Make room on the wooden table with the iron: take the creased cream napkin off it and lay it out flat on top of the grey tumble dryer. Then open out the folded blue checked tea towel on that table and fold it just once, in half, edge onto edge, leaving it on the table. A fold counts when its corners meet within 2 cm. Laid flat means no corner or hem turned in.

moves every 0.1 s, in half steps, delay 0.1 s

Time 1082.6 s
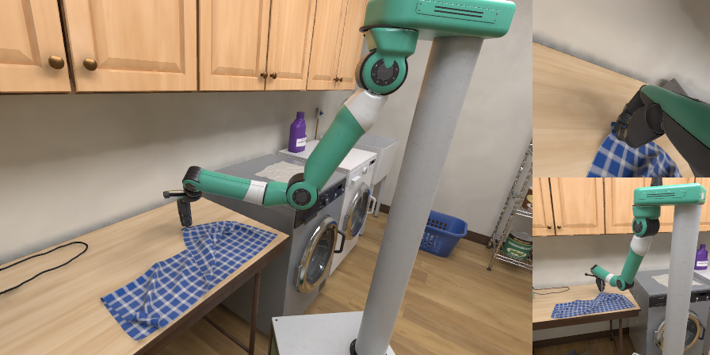C520 R427649507504600500457501590000t520552653i530565655m506564654

R521486492500486500500t501501499i500498499
R535478486499478501500
R543472483500470503500t501502500
R548468482500466503500
R550468482497466503500
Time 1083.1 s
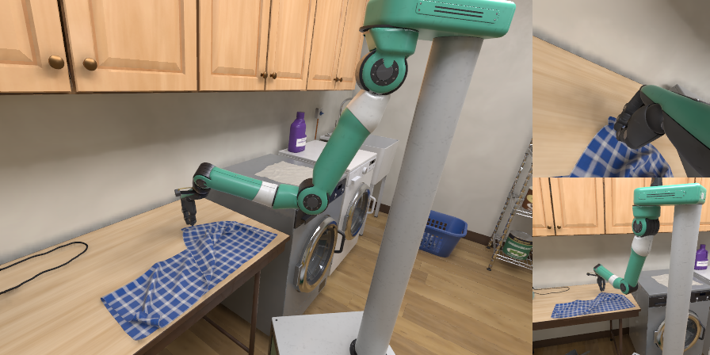C520 R436644504502600501440500580000t520552652i531565655m506564654

R546470486497468503500t501502499
R536474488499474501500
R525482491500482500500
hold
R503500500499498499500
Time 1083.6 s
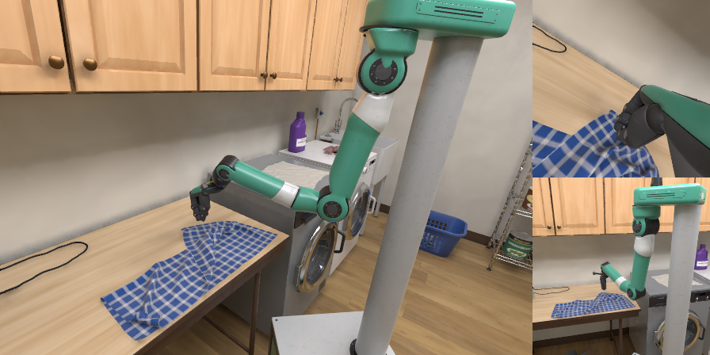C520 R445637500500600501423499563000t520552652i531565655m506564654

hold
hold
R485504505500512500500t501500500i500500499m500501500
R471508511499522499500t500490501i501509501m499510501
R464510515500526497500t500478501i500517502m500519501
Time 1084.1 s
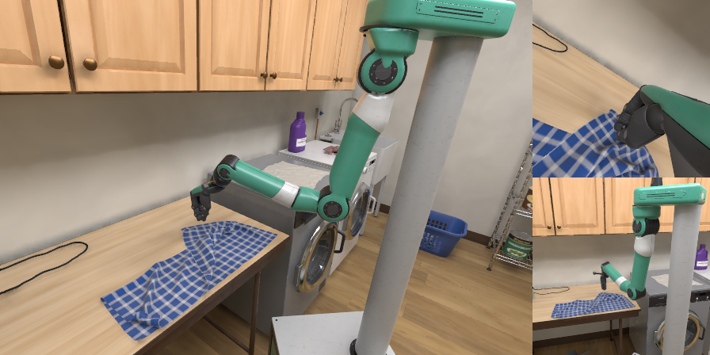C520 R443638501500600500427500568000t520551652i531566654m506564654

R462508517501530499500t500475501i499519501m500523501
R462510514501532499500t501483500i499517500m500515500
R465512514500530497500i499510499m500508500
R468514514499524499500i500505499m500503499
R472516512500518500500
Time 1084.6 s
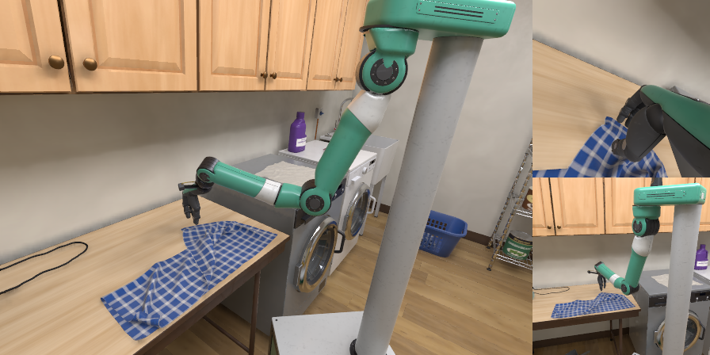C520 R433641505503600499448503586041t521527653i530589655m506588655

R473520511i500500499
R476522511
R480524509t500501500
R483520506
R490512505
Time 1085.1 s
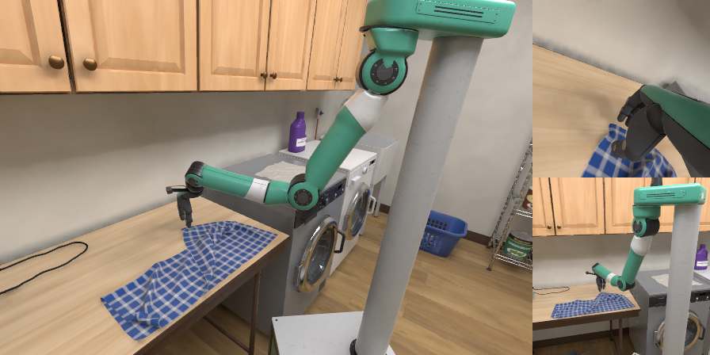C520 R427647508503600499453503588042t521526653i530589654m506589654

hold
hold
hold
R497510509499502504500
R493520519496504507500
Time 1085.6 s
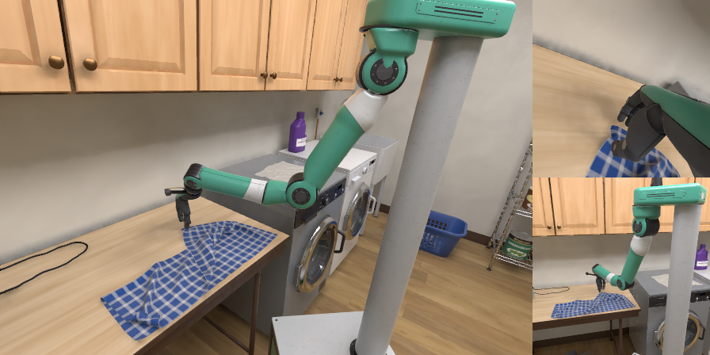C520 R425649509501600498454502589042t521527653i530589654m506589654

R493522519496502507500
R493520516496502507500
R497520509
R499516501
R499516499
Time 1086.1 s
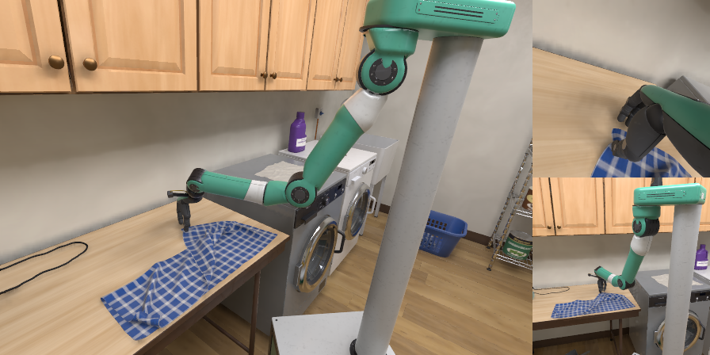C520 R424655512497600495455503589042t521527653i530589654m506589654

R500516500
hold
R501504499m500501501
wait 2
R501504499500500500500
R501506499503500500500
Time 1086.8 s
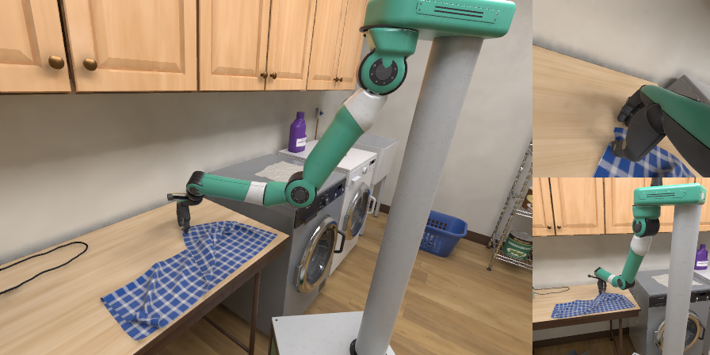C520 R424656513497600496455502589041t521527653i530589654m506589654

Rm500501501
R501506499
Rt501500500m500502501
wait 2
Rt501504501i500496501m500496501
R503506497t500504500
R504508493t500505500i500496500m500495500
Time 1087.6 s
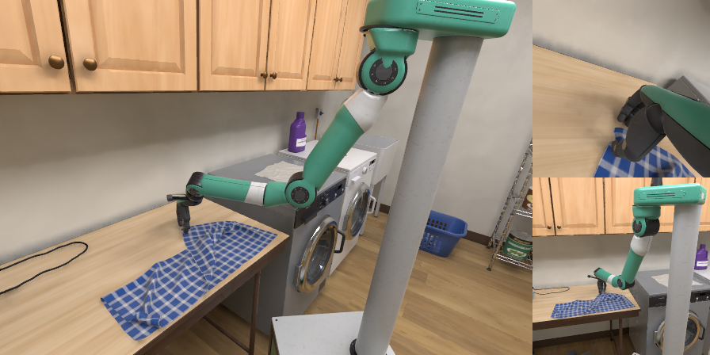C520 R424656512497600497455501589039t521528653i530588655m506588655

R505508491t500506500i500493500m500494500
R505508494
R505506494t501504500i500494500m500495500
R505508494t501505500i500493500m500495500
R505508494t500505500i500494500m500495500
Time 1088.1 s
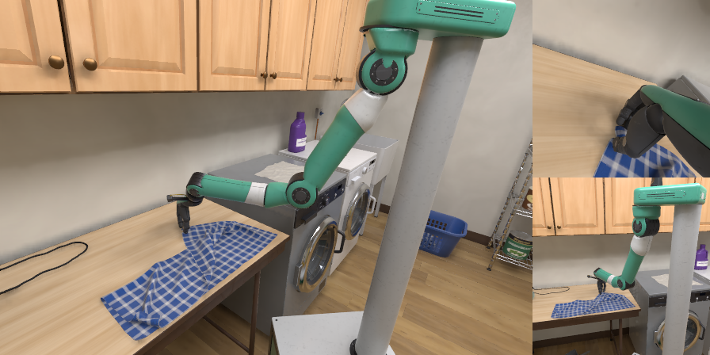C520 R424656511497600497455501589024t521535653i530579655m506580654

R507508493501500499500i500494500m500495500
R507508493t501505500i500493500m500495500
R505508494t500505500i500493500m500495500
R505508494t500504500i500493499m500495500
R507510493t500505500i500493499m500495500
